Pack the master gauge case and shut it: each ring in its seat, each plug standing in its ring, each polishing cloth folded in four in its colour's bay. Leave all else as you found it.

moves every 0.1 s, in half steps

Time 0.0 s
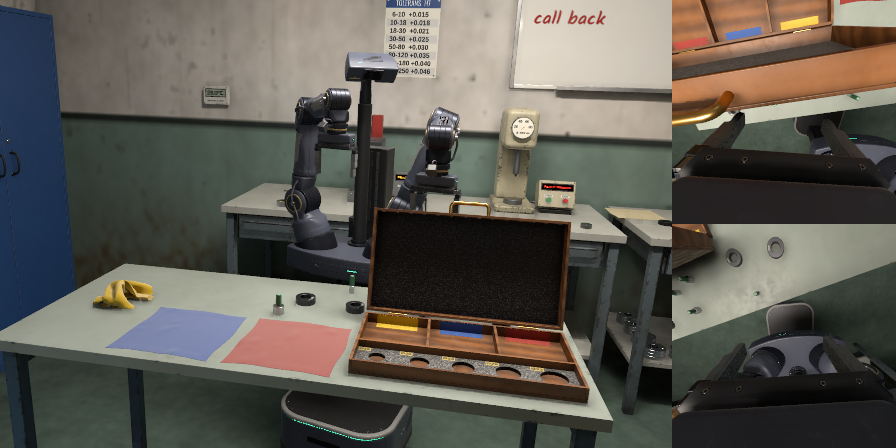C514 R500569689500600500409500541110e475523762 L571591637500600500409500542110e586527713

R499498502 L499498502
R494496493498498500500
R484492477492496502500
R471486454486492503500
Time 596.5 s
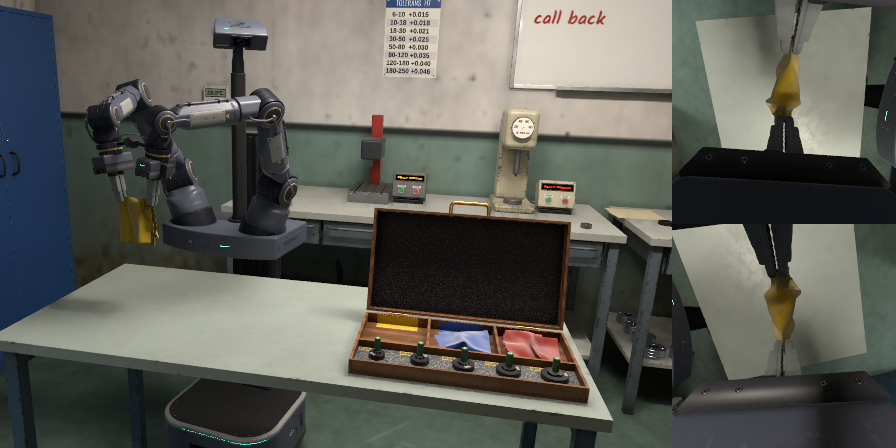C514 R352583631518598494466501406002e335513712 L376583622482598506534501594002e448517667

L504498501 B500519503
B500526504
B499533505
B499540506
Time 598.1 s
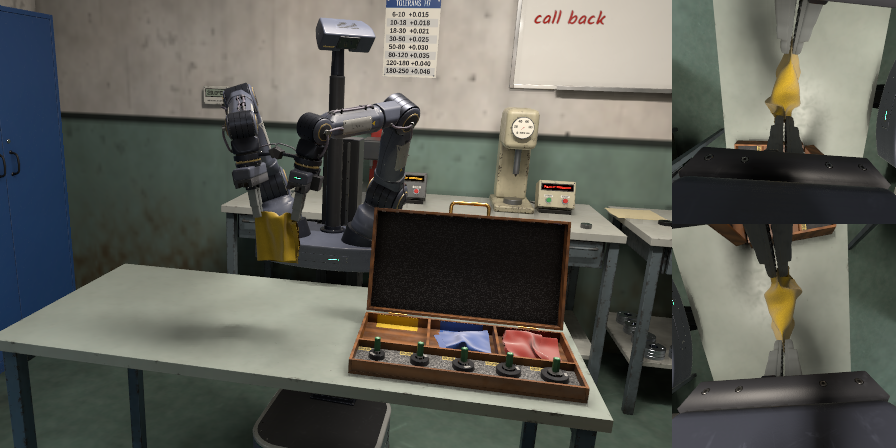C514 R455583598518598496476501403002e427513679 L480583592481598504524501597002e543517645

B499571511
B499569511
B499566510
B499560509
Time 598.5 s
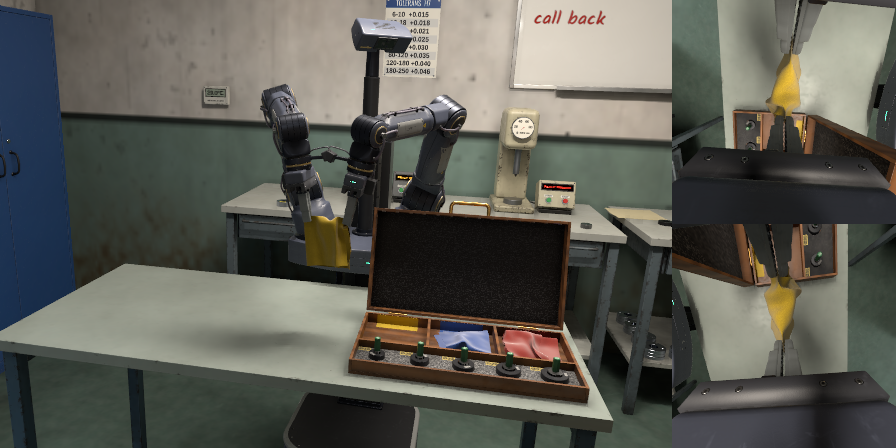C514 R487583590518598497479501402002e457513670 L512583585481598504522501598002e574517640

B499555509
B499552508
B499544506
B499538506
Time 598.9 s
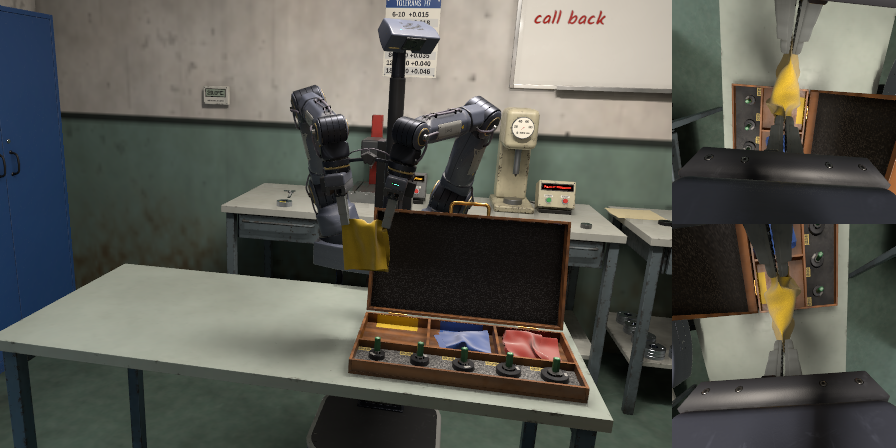C514 R509583586518598497481501402002e479513664 L535583581481598503519501598002e596517637

B500531505
B500524504
B500516502
B500508501
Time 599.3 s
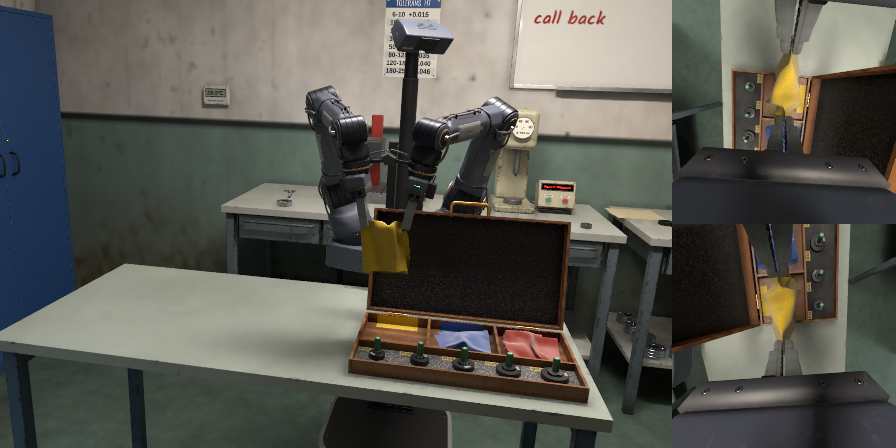C514 R519583584518598497482501402002e489513662 L545583580481598503519501598002e607517635

hold
hold
hold
hold
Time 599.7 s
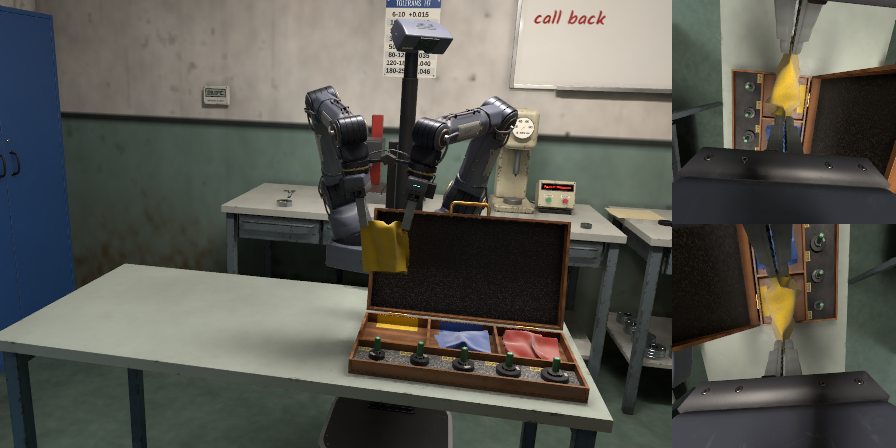C514 R519583584519598497482501402002e490513662 L544583580481598503519501598002e608517635

hold
hold
hold
hold
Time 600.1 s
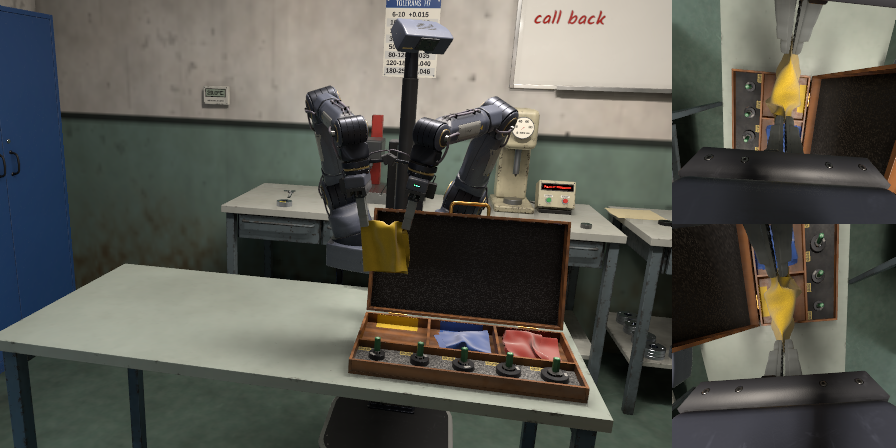C514 R519583584519598497482501402002e490513662 L544583580481598503518501598002e608517635

hold
hold
hold
R504506499498502500500 L504506499
R507518494496502501500 L507518494498502500500
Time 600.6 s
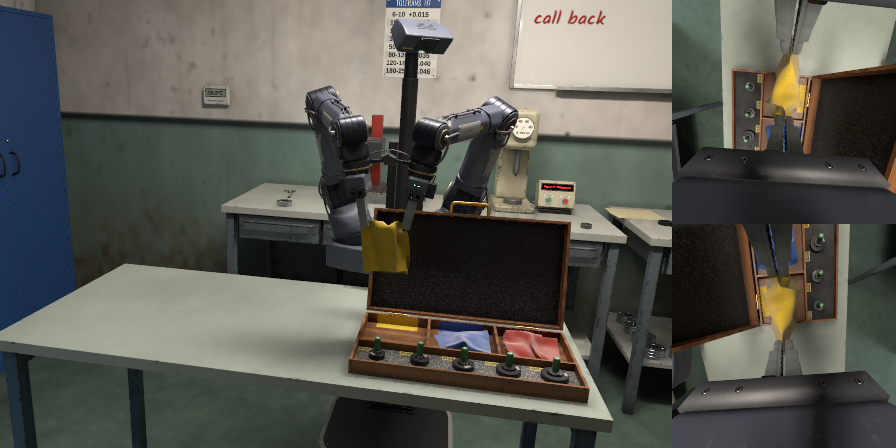C514 R519584584519598497482500402002e490513661 L544583579481598503519501598002e608517635

R509534486494500501500 L509536488496502501500
R510546481494500501500 L510548483494500501500
R511554479492500500500 L512554481494498501500
R512554481492500500500 L514554480492500500500
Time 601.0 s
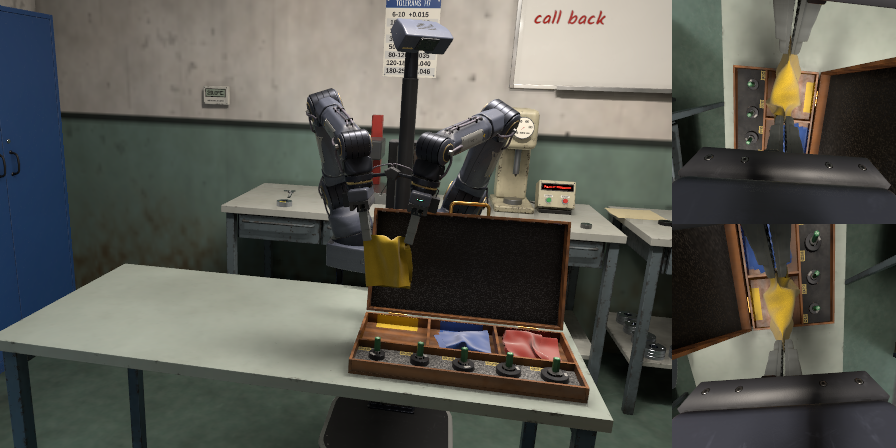C514 R521593580518598493481496402002e491515658 L547593576480598500519504598002e609519633

R512552483492500502500 L512552481492500500500
R512550481492500502500 L512552481492500502500
R514552480492500502500 L514552480492500502500
R512552481494500501500 L516552480492500502500
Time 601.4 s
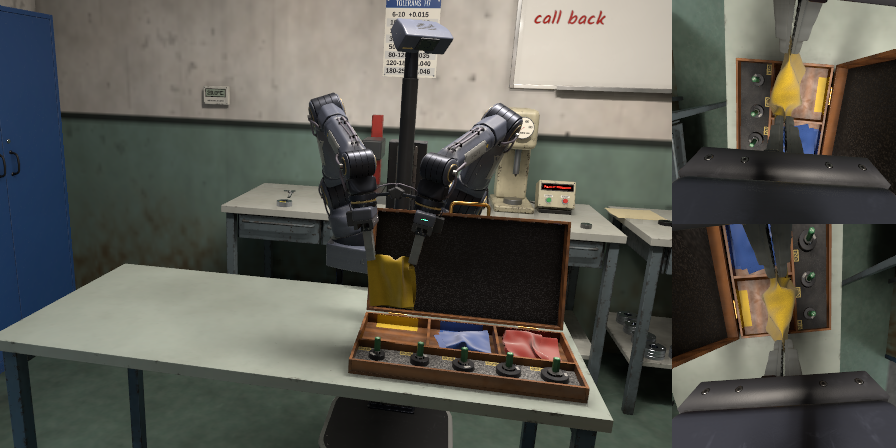C514 R524602576517598488482491402002e493518653 L549602572480598495519509598002e610522630

R512550483494500501500 L514550482494500501500
R510550483494500499500 L512550483494498501500
R509546486494500499500 L507546486
R505540488 L504542489496500501500
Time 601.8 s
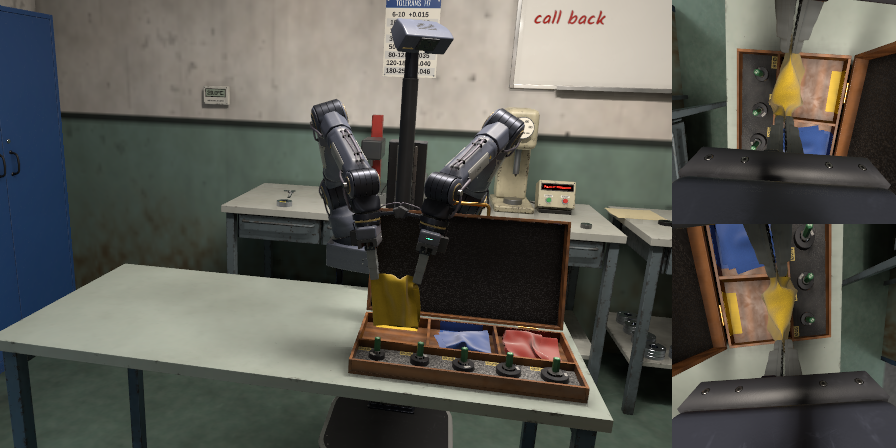C514 R526614571517597484482487402002e495522648 L552614567479597491518513598002e610525627

R502534491 L502534491
R499532494498500500500 L499530496
R500526498 L500524498
R500518500 L498518499
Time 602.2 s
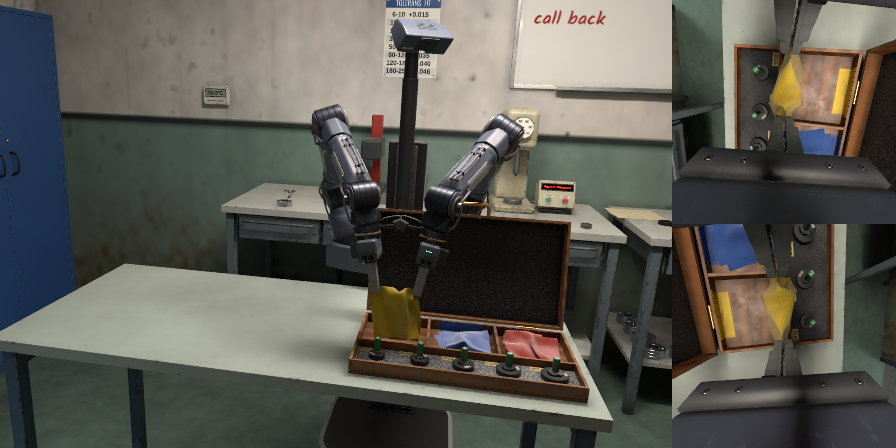C514 R527621570516597483482486403002e495526645 L552621566479597490519514597002e610528624

R500508500 L500508500
hold
hold
hold
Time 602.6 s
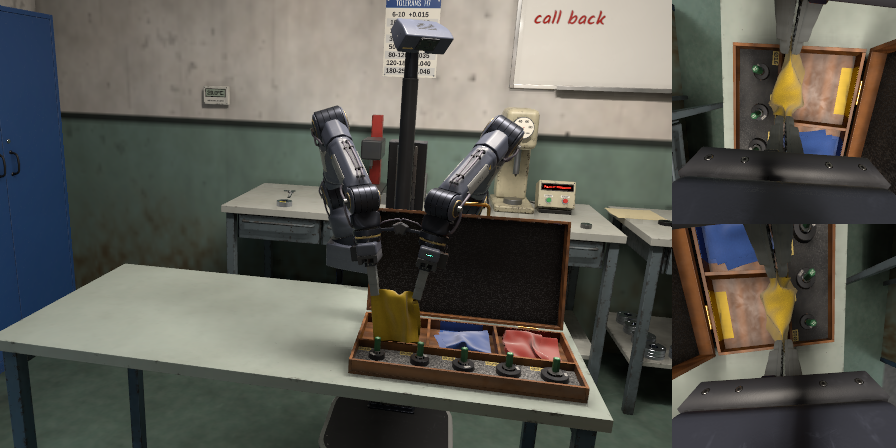C514 R527623569516597483482486403002e495526645 L552623565479597490519514597002e609528623

hold
hold
R500496502
hold
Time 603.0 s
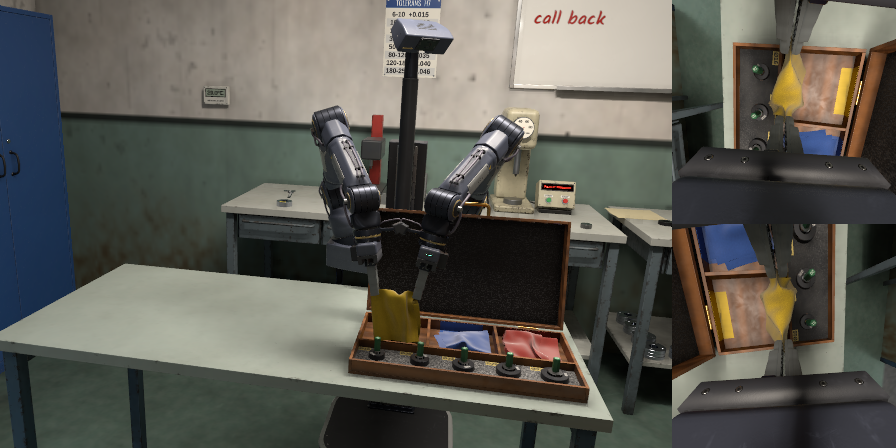C514 R527622569516597483482486403002e495526645 L552623565479597490519514597002e609528623

L500496502
hold
hold
hold
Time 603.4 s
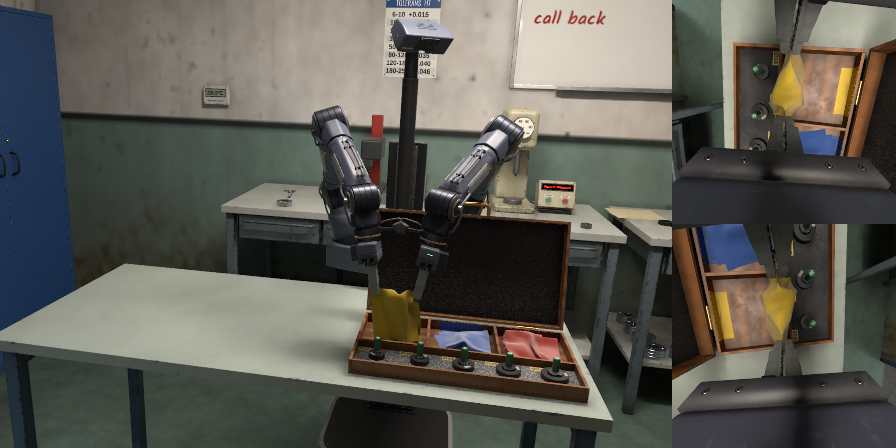C514 R527622569516597483482486403002e496526645 L552622565479597490519514597002e609528624

hold
hold
hold
R499500496 L497500497
R496500491 L496502491
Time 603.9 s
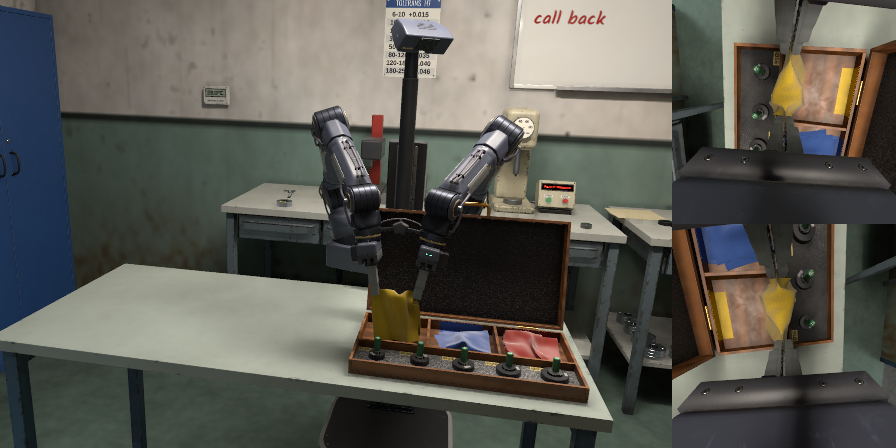C514 R527622568516597483482486403002e496526644 L551622565479597490519514597002e609529623

R494500483 L494502483
R491502480 L492502481
R491502478 L491502480
R491504480 L493504479
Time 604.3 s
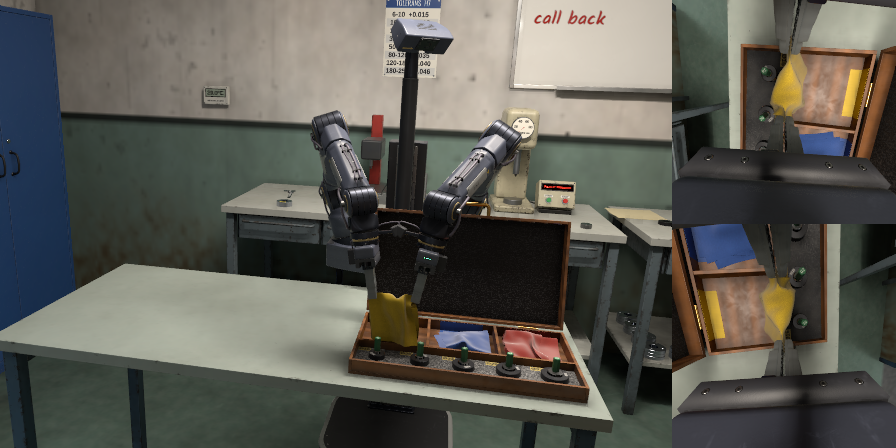C514 R525623564516597483482486403002e495529642 L550623561479597490519514597002e607532621

R496506484 L496506484
R498508490 L498508490
R500510498 L500510498
R499510504 L501512504
